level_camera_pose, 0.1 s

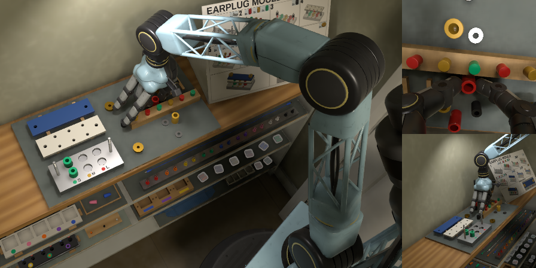R -6 1062 724, 0 100 0, -82 0 -57, 16, tips 0 -21 175, 30 112 167, 0 18 177, -30 109 169. Camera 1108, 11 86 50, 99 -12 0
R499765431500600500418500443016t500500500i500500500m500500500r500500500

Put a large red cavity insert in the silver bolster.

R499764431500600500418500443001t500511496i500496502m500484493r500499500
